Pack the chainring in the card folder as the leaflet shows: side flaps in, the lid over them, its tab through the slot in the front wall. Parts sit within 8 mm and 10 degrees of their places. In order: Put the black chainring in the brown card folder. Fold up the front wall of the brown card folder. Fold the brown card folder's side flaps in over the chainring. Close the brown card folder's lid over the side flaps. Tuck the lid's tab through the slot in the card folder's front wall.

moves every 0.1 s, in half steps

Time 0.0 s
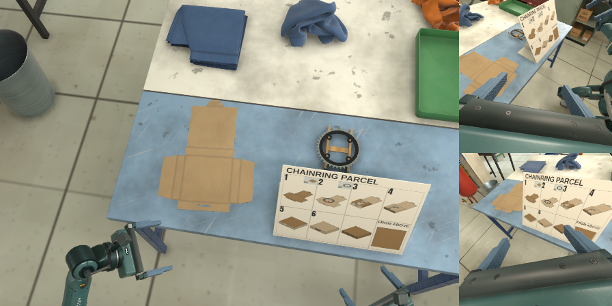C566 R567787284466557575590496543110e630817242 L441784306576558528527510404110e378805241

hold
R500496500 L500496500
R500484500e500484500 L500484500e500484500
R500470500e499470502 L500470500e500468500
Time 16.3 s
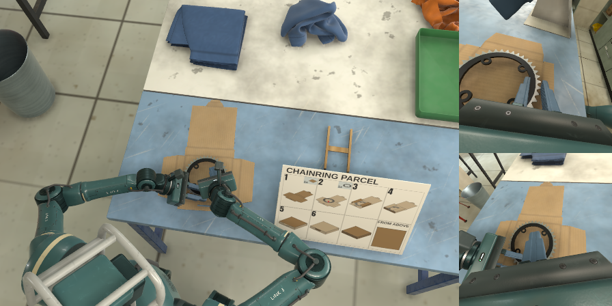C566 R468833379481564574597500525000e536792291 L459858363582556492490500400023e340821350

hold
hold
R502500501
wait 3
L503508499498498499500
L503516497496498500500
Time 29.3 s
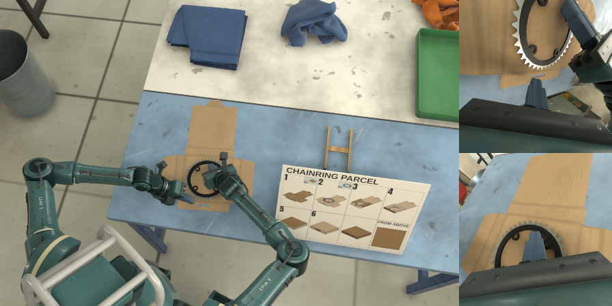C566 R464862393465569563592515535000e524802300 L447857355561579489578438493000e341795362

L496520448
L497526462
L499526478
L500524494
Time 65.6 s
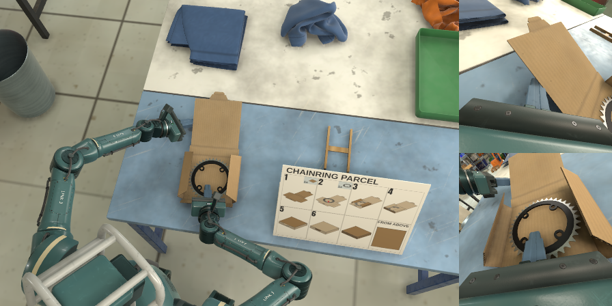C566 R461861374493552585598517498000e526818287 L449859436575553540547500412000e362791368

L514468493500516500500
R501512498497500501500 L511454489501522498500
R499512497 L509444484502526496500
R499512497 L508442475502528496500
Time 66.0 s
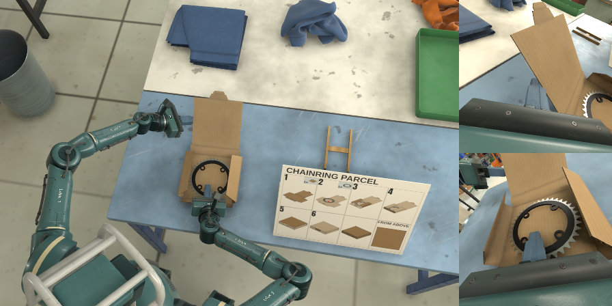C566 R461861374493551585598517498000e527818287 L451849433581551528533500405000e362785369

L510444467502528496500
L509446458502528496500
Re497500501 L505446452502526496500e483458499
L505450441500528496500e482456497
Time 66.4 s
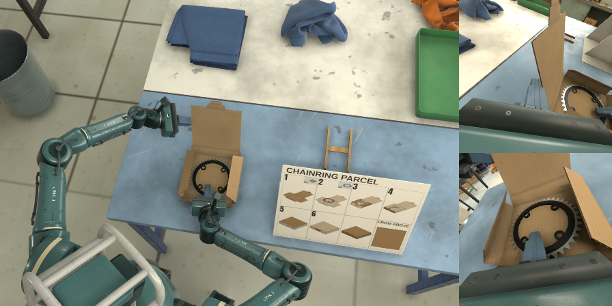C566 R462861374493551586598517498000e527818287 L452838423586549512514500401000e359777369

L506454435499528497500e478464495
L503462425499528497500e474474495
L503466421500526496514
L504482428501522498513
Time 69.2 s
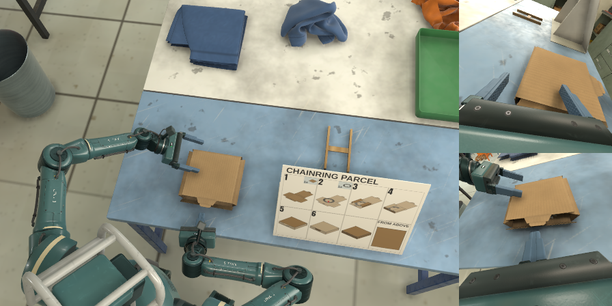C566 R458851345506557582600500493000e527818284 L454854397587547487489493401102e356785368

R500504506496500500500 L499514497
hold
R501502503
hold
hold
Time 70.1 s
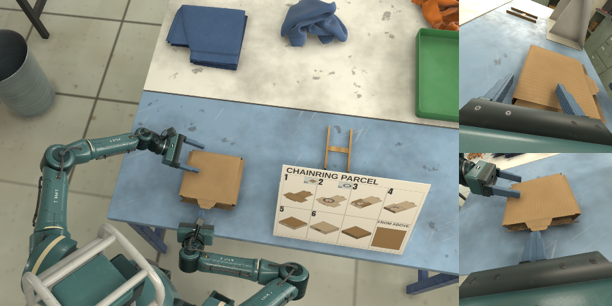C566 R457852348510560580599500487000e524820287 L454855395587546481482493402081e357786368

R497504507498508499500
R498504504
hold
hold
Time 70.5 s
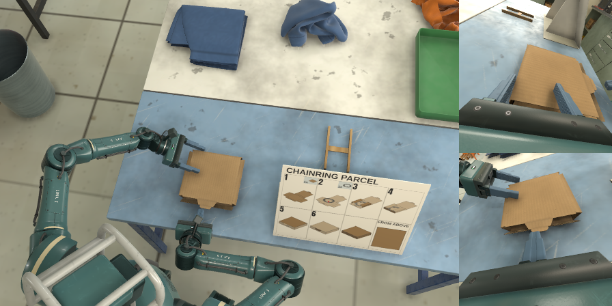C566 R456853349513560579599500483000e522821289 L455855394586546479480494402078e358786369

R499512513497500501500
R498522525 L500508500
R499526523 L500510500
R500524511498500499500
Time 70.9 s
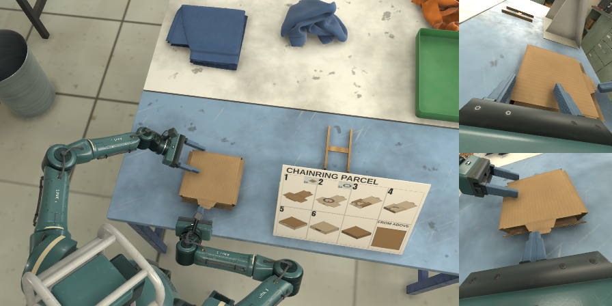C566 R456856352513561578599500483000e521821289 L455855394586546479480493402078e358786369

R500522504
R500520504 L498510499504500502500
R502518505
R502518505
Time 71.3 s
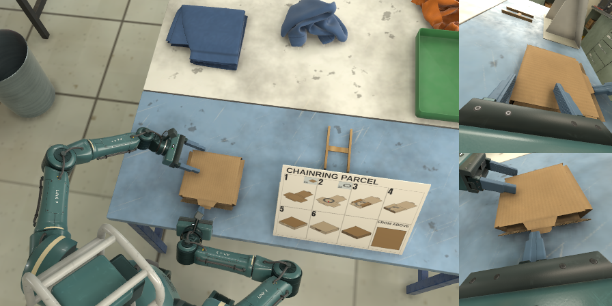C566 R456860353514561578599500483000e520822289 L455855394586546479480494402078e358786368

R501514507
R502512510
R505508515500500500500 L499508502
R505500515504500500500 L498508499
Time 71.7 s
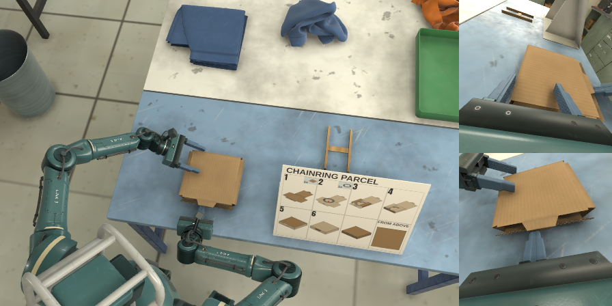C566 R456862354513561578599500483000e520823289 L455855394586546479480494402078e358786368

R505496515509500499500 L498506499
R503494512512500498500 L499504497
R503494512514500497500 L499502497
R502494510514500497500 L500502496
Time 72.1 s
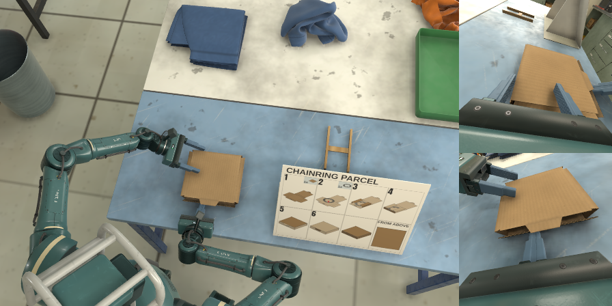C566 R457861356514556582599500483000e520823288 L455855394586546480480494402078e357786369

R500498500
R496502490504500500500 L499504497
R494502478
R494498474504500500500 L500502500
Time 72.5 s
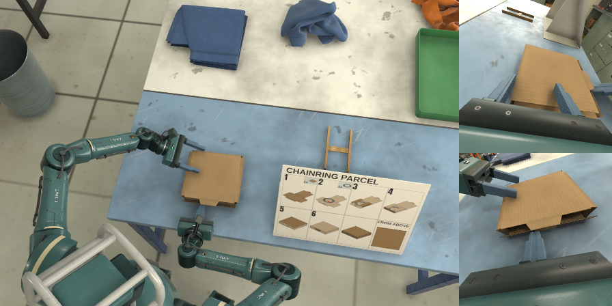C566 R457861355514551585599500483000e520824287 L455854394586546480480495402078e357786368

R496492479504500500500
R497490486504500500500
R500482496505500498500
R500480500505500498500
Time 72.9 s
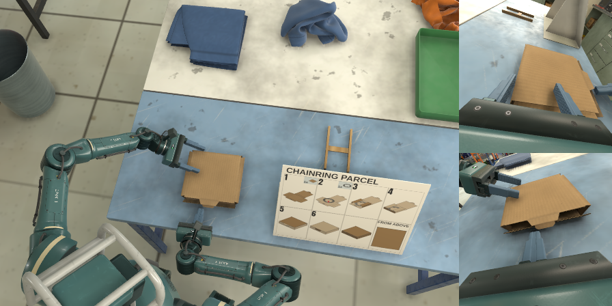C566 R456858351515548586599500483000e520825286 L455854394586547480480495402078e357786369

R501486503
hold
hold
hold
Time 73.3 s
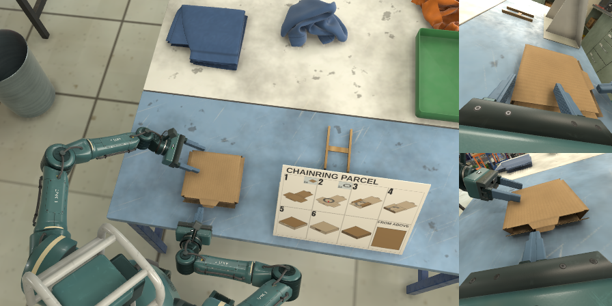C566 R456857352515547587599500483000e520825286 L455854394586547480480495402078e357786369

R509502508500494500500 L498500499500496500500
R520506515500490500500 L496500500500492500500
R517506516 L497500501500492500500
R506506511
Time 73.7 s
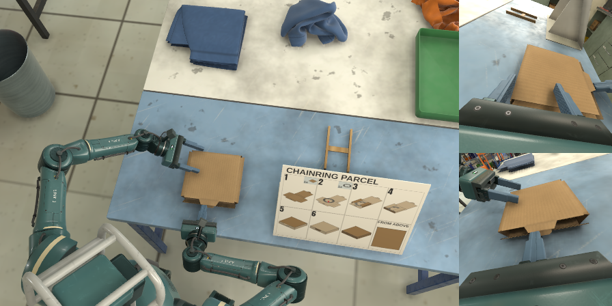C566 R459857354511547588599500488000e524822285 L454854394587546483484494401078e355786368

R501506509 L500498500495500502500
R501508507 L500498500492500503500
R501508507 L501498498491500501500
R501508509 L502498496493502501500
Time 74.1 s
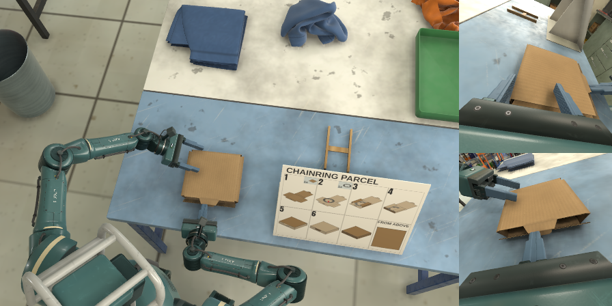C566 R459859355511547588599500488000e524822285 L454854395587547482485490402078e356785368

R501506509 L502498496493502501500
R502504512 L503498493493502501500
R502502512 L502500490
R501500513
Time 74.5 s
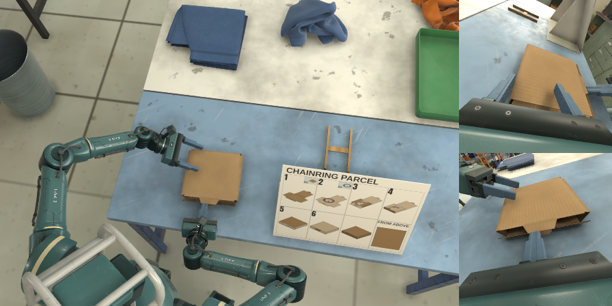C566 R459859356511547588599500488000e523822285 L454853396586547481486487402079e357784369

hold
R502500512 L504500486496504498500
L504500486
hold
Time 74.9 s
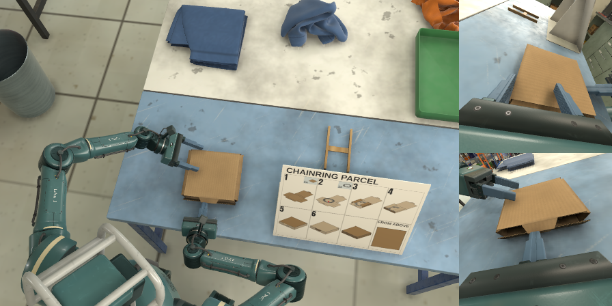C566 R459859357511547588599500488000e523822286 L454853395586547481486487402079e356785369

hold
hold
R501500507 L502500490
hold
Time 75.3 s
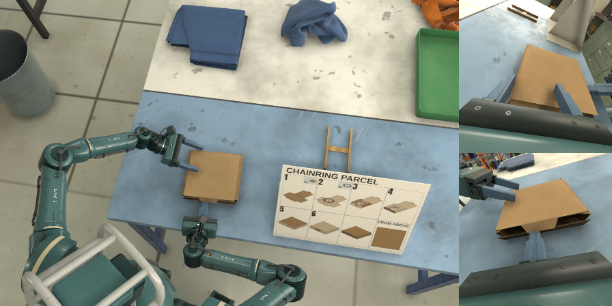C566 R459859357511547588599500488000e523822286 L453853395586547481485487402079e356785369

hold
L504500491
hold
hold
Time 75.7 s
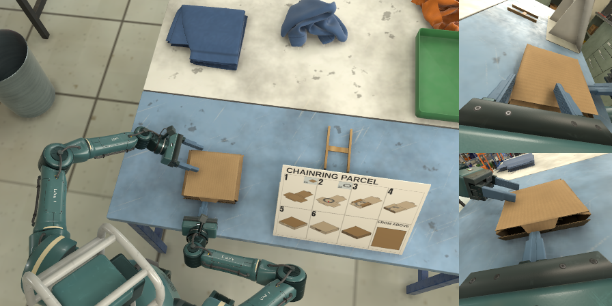C566 R459859357511547588599500488000e523822286 L454853395586547481485487402079e356785369

hold
hold
R499504502
R499508502 L503502493500502500500
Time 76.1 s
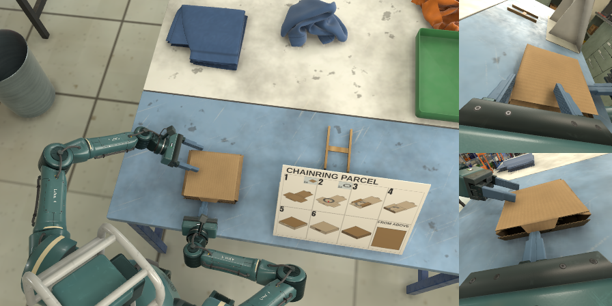C566 R459859357511547588599500488000e523822286 L454853395586547481485487402079e356785368

R500510504 L503502493503502499500
R500510504 L503502493503502499500
R500508504 L503502493503502499500
R500508504 L502502494503502499500
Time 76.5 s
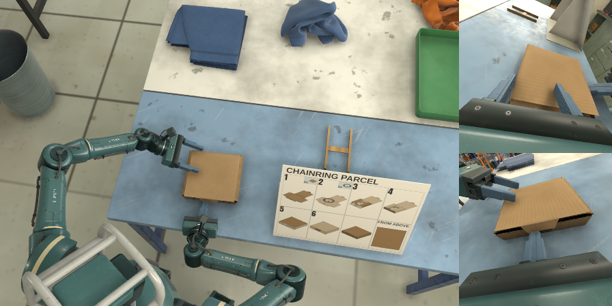C566 R460860358511547588599500488000e523822286 L454854394586547483486490402078e356785368

R500506506 L500502494503502497500
R501506507 L500502494505502498500
R501504509 L502504496504502500500
R502502512 L502504496504504500500
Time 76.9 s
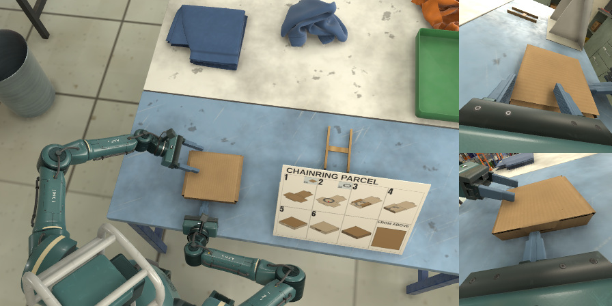C566 R460862359511547587599500488000e523822286 L454854394587547484485493401078e355785368

R501500513 L502506496504502500500
R501498513 L500506494
L501508492
hold
hold
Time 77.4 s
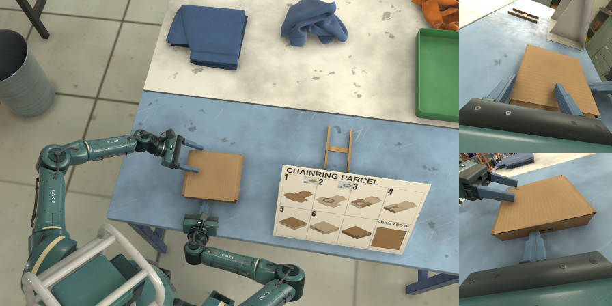C566 R460862360511547587599500487000e523822286 L454854395587547485486495401079e354786368

R507484494499498502514 L499498493500504500505e500488500
R512470481498500506511 L494488493500502500504
R518458484495508513500 L484480491503500499500
R524458495494514519517 L471482488504496500500
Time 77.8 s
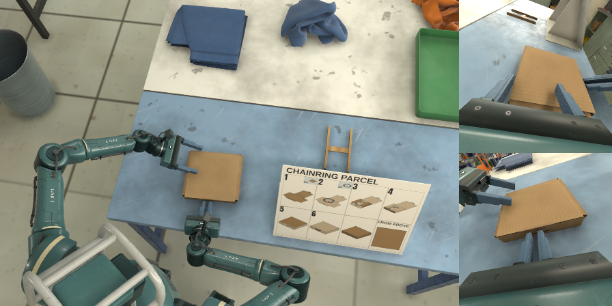C566 R462857357510550586599504486011e526820285 L452852393587547485485495401083e352783368

R536460513496516524500 L458490482505494498500
R551468528497514527530 L454496476505494498500
R568476544501510529500 L452504471503494497500
R580486553505504528524 L452512469503494499500
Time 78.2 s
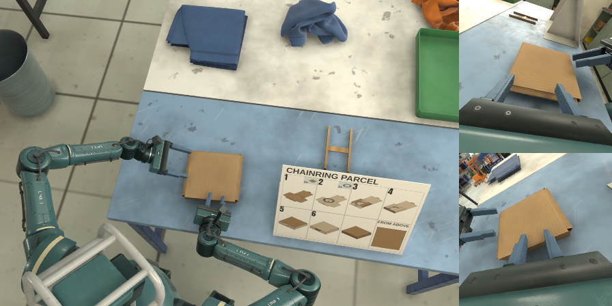C566 R470850361510553584595520477033e533815280 L444851389588546490489498401083e340782364

R579498555508500527500 L458520471503496499500
R566508554507500525509 L471524477
R545522547505500519500 L485530483
R521532537503500512500 L500530489
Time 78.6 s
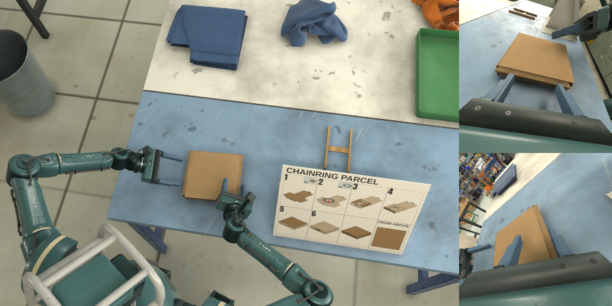C566 R486851374500550587589540477056e538811273 L436856383589545493492500400083e333786361

R497526523 L513520495
R481510509 L521510496
R477500503500500500500 L523506497
R480502502 L520508498
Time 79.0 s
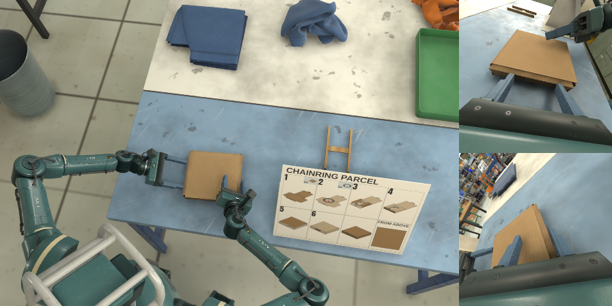C566 R485854377499549587588542477057e536814276 L440858382589545492491500400083e336789362

R480504502 L519512497
R480504502 L517514496
R487504501 L512512498
R487502501 L511504500502498501500
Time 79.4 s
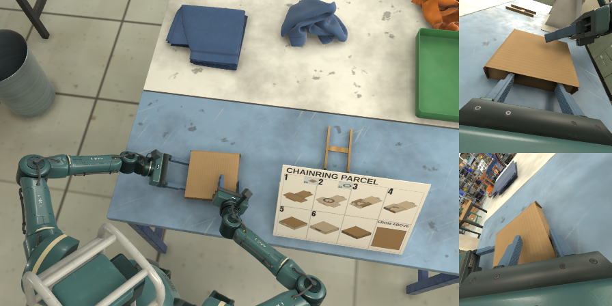C566 R482855377499549587588542477056e534815277 L443860382589545492491499400083e338790362

hold
R494502500
hold
hold
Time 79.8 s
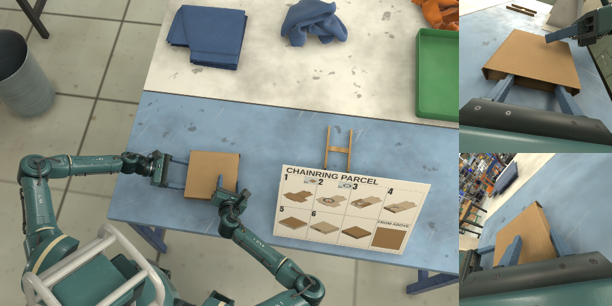C566 R481855377499549587588542477056e534815278 L443860382589546492492500400083e338790362

R505500498 L493500501
R515496495499498502507 L481496503500500500504e488490497
R519482486499500497500 L468484504e478478495
R513464479498500490515e519470495 L460472503500500500510e466470488
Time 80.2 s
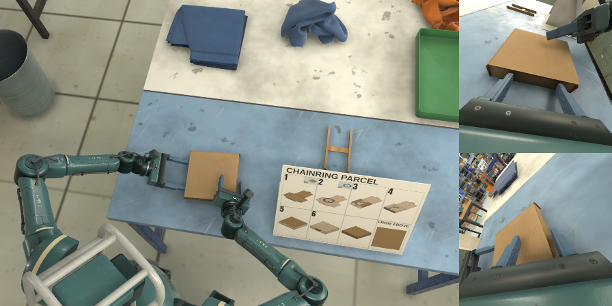C566 R483853376499549587588541477064e536814276 L440859382589546492492500400087e336788362

R502450468496500483500e518464503 L455458498e458464482
R495444461495500481508 L451448497501500498514e451460477
R488444451493500475500 L450442494e450454474
R485444453493500475500 L453442493500500500500
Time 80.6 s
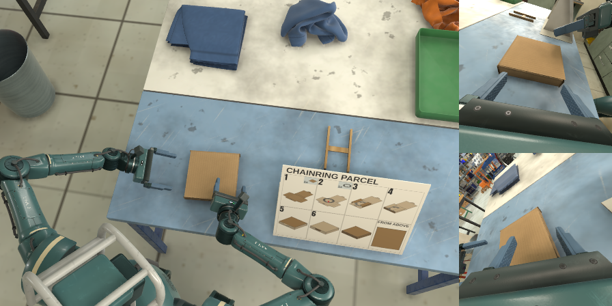C566 R482842368506552585593528476080e539806277 L430849382589545493492500400110e326780357

R490466467496500483500 L470462494
hold
R502500501 L500500500
hold
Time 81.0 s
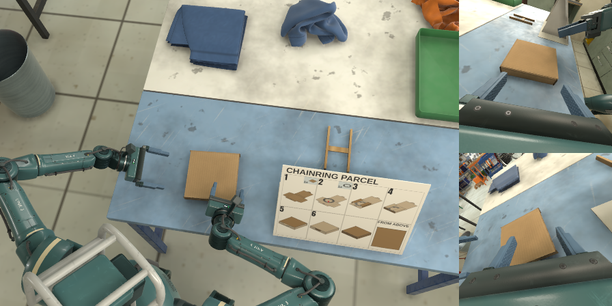C566 R481837364510553584595521476080e539805278 L426844381589545493492500400110e322776355

hold
hold
R499498502
hold
hold
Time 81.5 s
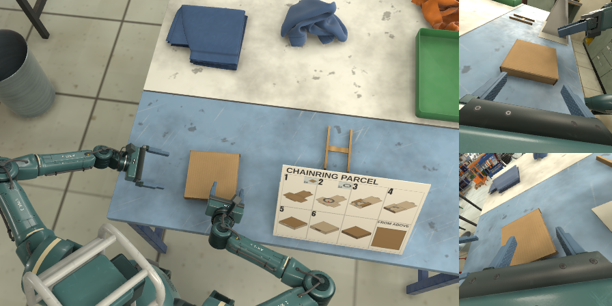C566 R481837364510553584595521476080e539805279 L426844381589545493492500400110e322776355

hold
hold
hold
hold
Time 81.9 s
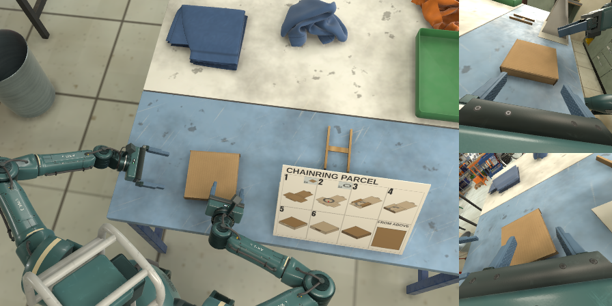C566 R481837364510553584595521476080e539805279 L426844381589545493492500400110e322776355

hold
hold
hold
hold
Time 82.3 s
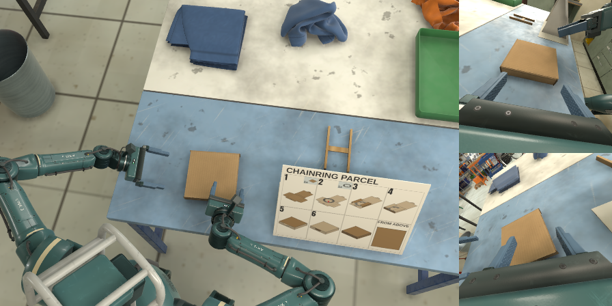C566 R481837364510553584595521476080e539805279 L426844381589545493492500400110e322776355

done
